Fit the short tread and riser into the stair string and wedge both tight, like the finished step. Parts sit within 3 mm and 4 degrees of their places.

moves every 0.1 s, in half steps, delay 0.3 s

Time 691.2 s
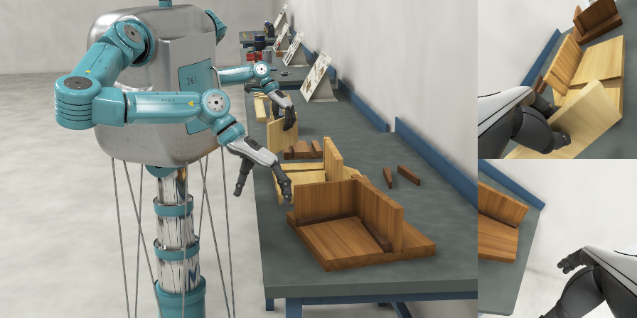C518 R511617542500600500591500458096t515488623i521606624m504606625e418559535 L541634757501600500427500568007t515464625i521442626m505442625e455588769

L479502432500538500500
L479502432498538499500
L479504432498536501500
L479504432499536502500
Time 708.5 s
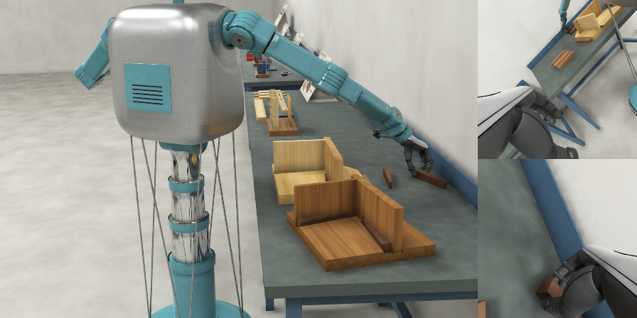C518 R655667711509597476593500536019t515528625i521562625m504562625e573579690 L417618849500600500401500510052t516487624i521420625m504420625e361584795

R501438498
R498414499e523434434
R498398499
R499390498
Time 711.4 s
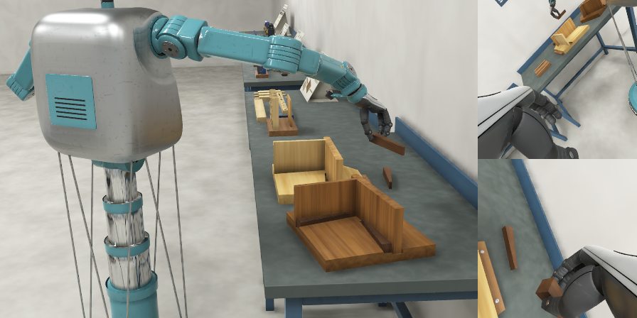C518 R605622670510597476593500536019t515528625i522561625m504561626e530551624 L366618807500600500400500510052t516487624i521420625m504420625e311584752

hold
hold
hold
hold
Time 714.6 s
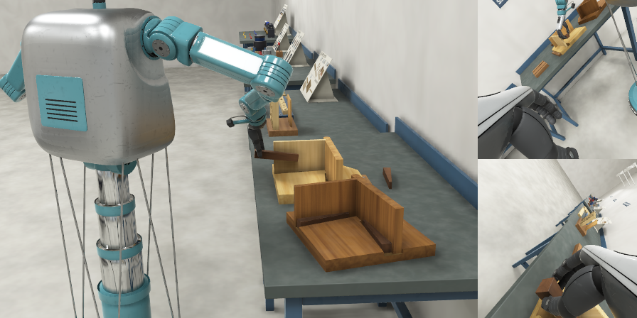C518 R517646714518598500500500600018t516528625i522561625m505561626e523566626 L362618803500600500400500510052t516487624i521420625m504420625e307584748

hold
hold
R500506500502500494500
R502516501503500490500
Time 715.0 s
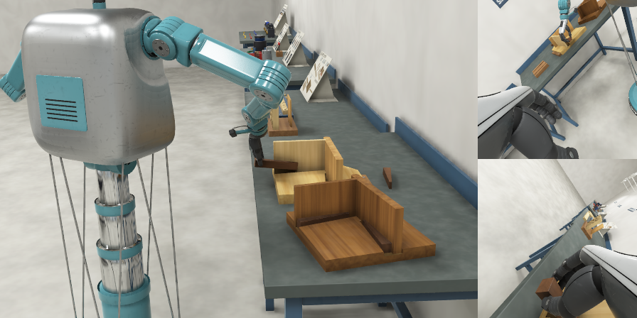C518 R517652714517598501495500600018t516528625i522561625m505561626e522569627 L362618803500600500400500510052t516487624i521420625m504420625e307584748

R503524505503502490500
R508528508502502492500
R510528507500500494500
R515522506500500494500
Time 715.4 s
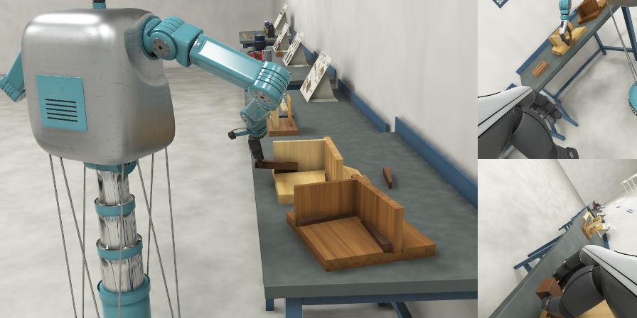C518 R517653714521598502495499600018t516528625i522561625m505561626e522570627 L362618803500600500400500510052t516487624i521420625m504420625e307584748

R515516504500500492500
R516512502500500492500
R516510502500500492500
R514510502500500492500t503517495
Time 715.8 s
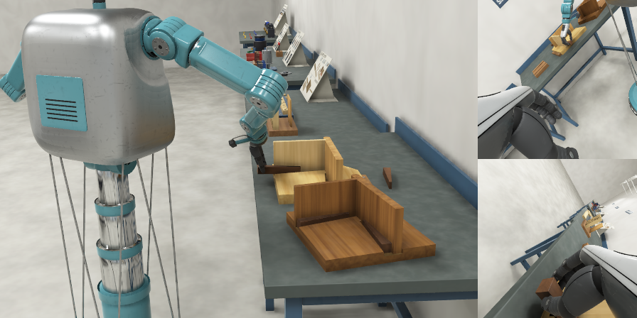C518 R520659715526597502496499600018t516528625i522561625m505561626e520575629 L362618803500600500400500510052t516487624i521420625m504420625e307584748

hold
R502502501501500498500
hold
hold
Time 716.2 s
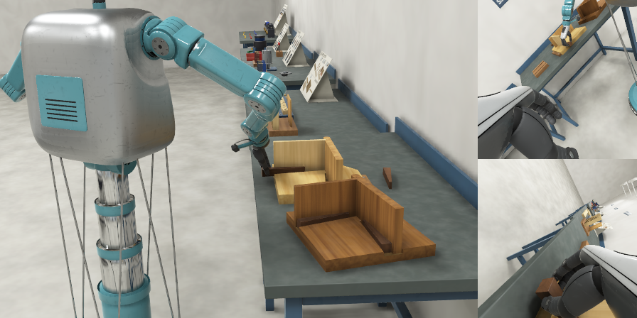C518 R524661716531595502496499600018t516528625i522561625m505561625e519577629 L362618803500600500400500510052t516487624i521420625m504420625e307584748

R500498500t501513497i499491498m500495498
Rt500504499i500497499m500498499
R500498500t500499500i500501500m500501500
R500498500t500499500
R500498500t500499500i500502500m500502500
R500498500t500498500i500502500m500503500
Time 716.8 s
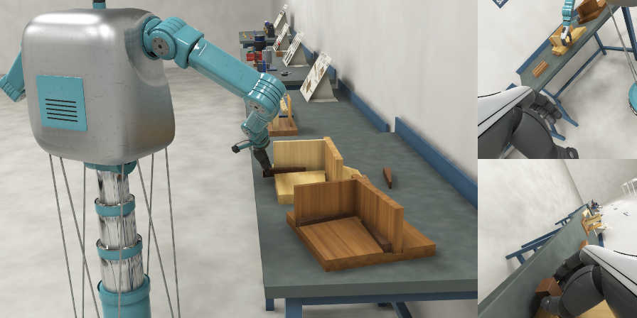C518 R524661716532595503496499600020t516527625i522562626m505561625e519578629 L362618803500600500400500510052t516487624i521420625m504420625e307584748

R500496500t500495500i500507500m500507500
R499496498t499490500i500512500m500512500
R484500489496500499500t499486500i500516500m500515500
R469504479495502496500t499483500i499517500m500516500
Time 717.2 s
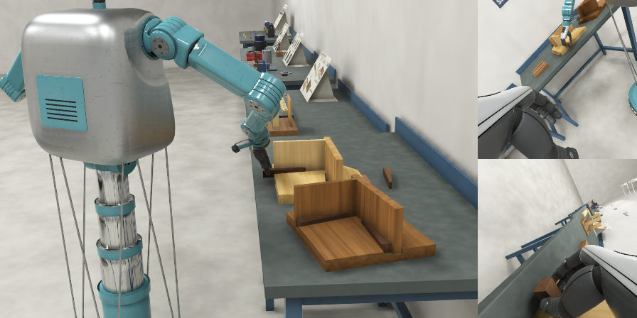C518 R524661716532595503496499600026t516524625i522565626m504565626e519577629 L362618803500600500400500510052t516487624i521420625m504420625e307584748

R454504471493502496500t500482500i499518500m500518500
R452504464489502495500t500482500i499518500m500519500
R463502452489502495500t500484499i500517500m500520500
R480500445491502495500t500487498i500512499m500516499
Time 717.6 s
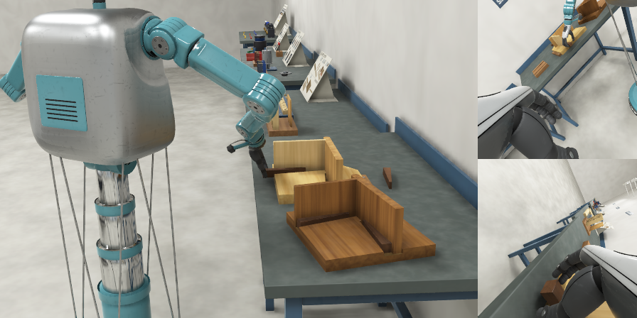C518 R518661712534594499497502600063t515507625i521585626m504584626e518578627 L362618803500600500400500510052t516487624i521420625m504420625e307584748

R498498454493502496500i500508498
R512500470i500504499
R522500487
R528500495
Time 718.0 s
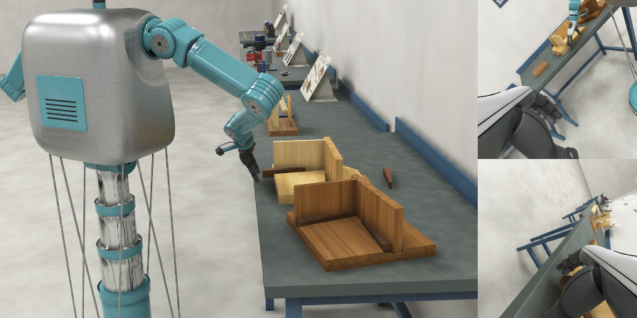C518 R513661701537592492498509600096t515489624i521604625m504605625e517576622 L362618803500600500400500510052t516487624i521420625m504420625e307584748

R533498501
R535498501
R531498502
R523500500
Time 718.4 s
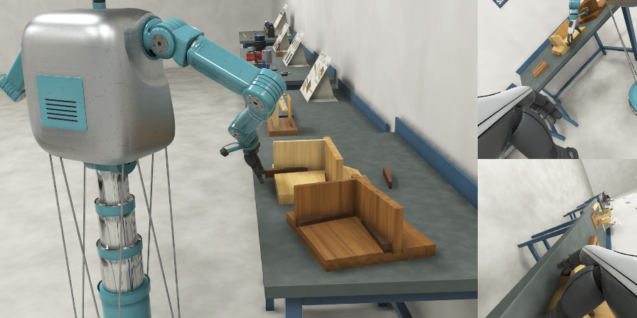C518 R518661700537592492498510600096t515488623i521605624m504606625e518574621 L362618803500600500400500510052t516487624i521420625m504420625e307584748

R518500501
R515500500
R508500500
hold
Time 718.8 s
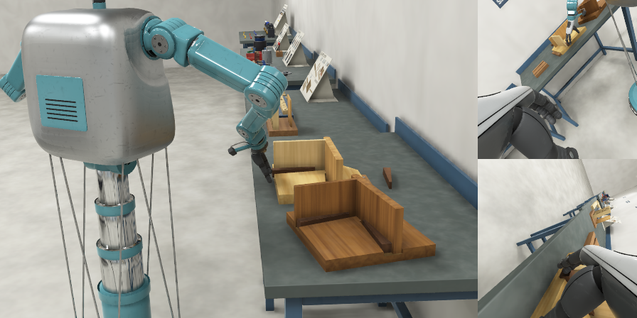C518 R524660700537592492498510600096t515488623i521605624m504606625e519571622 L362618803500600500400500510052t516487624i521420625m504420625e307584748

R500500500
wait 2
R502500501
hold
R504500501
hold
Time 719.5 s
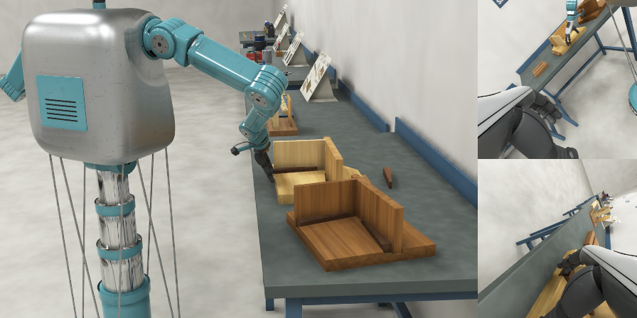C518 R526660700537592492498510600096t515488623i521605624m504606625e519571622 L362618803500600500400500510052t516487624i521420625m504420625e307584748

R502500501
hold
hold
R502500501
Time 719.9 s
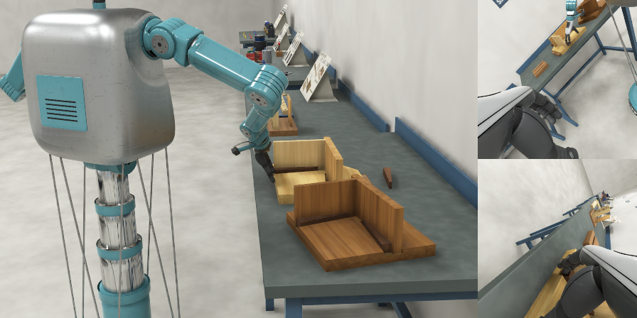C518 R526660700537592492498510600096t515488623i521605624m504606625e520571622 L362618803500600500400500510052t516487624i521420625m504420625e307584748

R504500499
hold
R502500501
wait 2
R485490494
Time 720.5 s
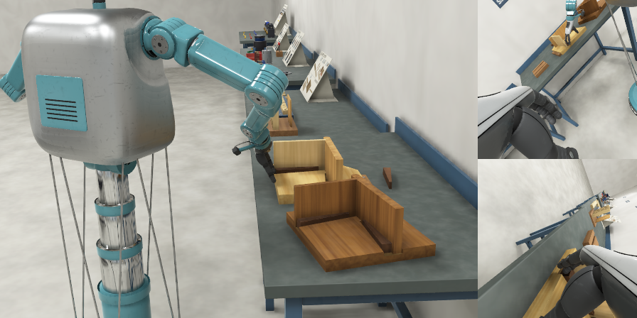C518 R527660700537592492498510600096t515488623i521605624m504606625e520571622 L362618803500600500400500510052t516487624i521420625m504420625e307584748

R471474486
R472446482
R481420484
R489404489
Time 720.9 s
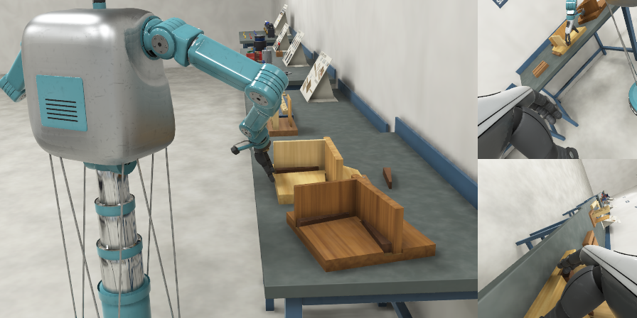C518 R524658699537592492498510600096t515488623i521605624m504606625e520569620 L362618803500600500400500510052t516487624i521420625m504420625e307584748

R493398494
R497398497
R499408498
R501430498
